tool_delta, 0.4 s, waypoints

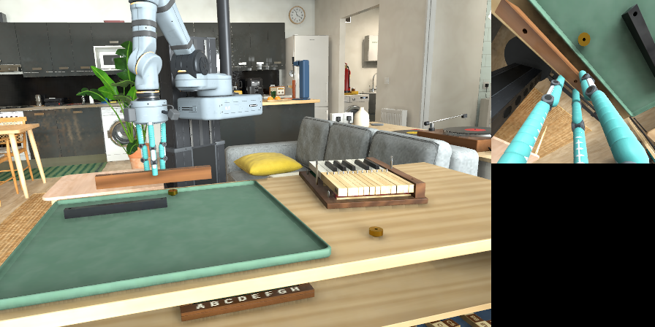R -275 231 1039, 0 100 0, 24 0 -97, 36. Base. Camera 303, -1 21 98, 100 4 0

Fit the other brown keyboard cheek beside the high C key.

R625559454500500455491 B500500500
